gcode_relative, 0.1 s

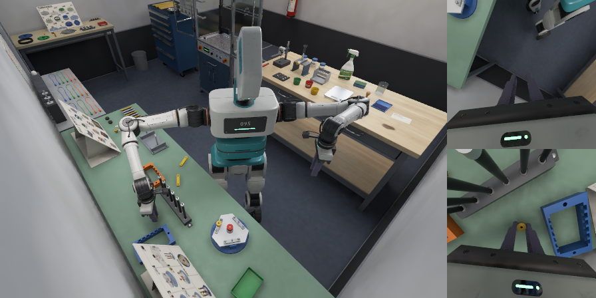R 396 -466 878, 0 0 -100, 100 0 0, 24. L 355 294 1112, 0 0 -100, -97 26 0, 28. Base. Camera 997 -174 1935, -70 6 -71, 8 100 0

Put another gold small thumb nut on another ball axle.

T1 G91 G1 X-0.1 Y-0.1 Z10.9 A0.0 B0.0 C0.0 S0.0
